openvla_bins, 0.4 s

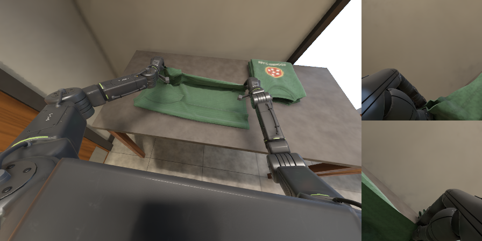R 383 -208 717, 10 -11 99, 13 -98 -13, 0, tips 11 35 106, 15 44 106, 3 42 107, -11 38 102, -23 40 92. L -103 -314 696, 10 -18 98, -12 97 19, 0, tips 12 -32 105, 15 -43 105, 2 -41 107, -10 -39 102, -24 -39 92. Base. Camera 586, 0 -50 -86

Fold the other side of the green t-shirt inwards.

126 141 126 131 128 128 0 128 128 128 128 128 128 128 128 128 128 128 128 128 128 128 120 160 130 131 129 128 0 128 128 128 128 128 128 128 128 128 128 128 128 128 128 128 128 128 128
